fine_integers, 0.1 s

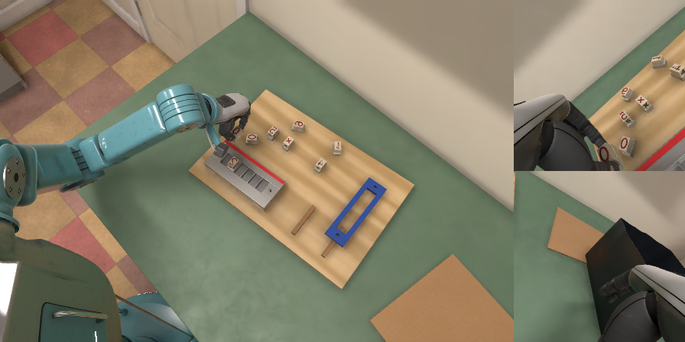R 465 -82 917, 0 0 -100, 100 0 0, 96, tips 15 -12 123, 21 106 124, 4 106 125. L 365 476 907, 1 0 -100, -66 -75 0, 9, tips 15 -28 124, 15 -61 125, 6 -45 63. Base. Camera 413 34 1655, -1 41 -91, 100 -4 -3
46534,-8160,91716,-22206,-22216,12,9600,1503,-1191,12311,2122,10562,12426,404,10615,12531,36453,47645,90681,-29399,11056,-93,949,1530,-2848,12410,1546,-6097,12514,647,-4497,6300,0,0,0

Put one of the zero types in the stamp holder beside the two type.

46536,-8157,91724,-22209,-22219,8,9600,1501,-1189,12311,2123,10560,12426,403,10614,12531,34167,44539,89748,-29459,11071,-26,0,1619,-4454,11945,1776,-4639,12028,643,-4505,6297,0,3,0
